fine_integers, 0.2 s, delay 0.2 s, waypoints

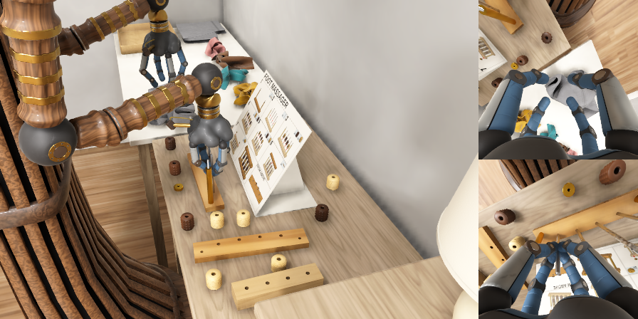R 371 -13 104, 0 0 -100, 92 40 0, 2, tips 0 -11 179, 11 0 179, 0 10 178, -11 0 179. L 306 407 214, 0 0 -100, -98 -21 0, 59, tips 0 39 179, 39 0 179, 0 -39 179, -39 0 179. Base. Camera 176 -1028 836, 22 80 -56, 96 -27 -2
37109,-1284,10402,-17181,-26301,39,195,0,-1112,17873,1058,-18,17905,8,1044,17828,-1086,-29,17881,30560,40685,21372,24437,-19695,9,5877,0,3908,17876,3868,0,17898,0,-3929,17898,-3903,2,17899,0,0,0

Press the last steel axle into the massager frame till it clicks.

37167,-1370,10699,-17079,-26375,-86,0,0,147,17189,-847,-165,16723,-6,-620,16793,819,-21,16751,30684,40581,21411,24433,-19692,-11,5894,0,3903,17952,3838,0,17831,0,-3888,17832,-3870,2,17834,41,24,-3
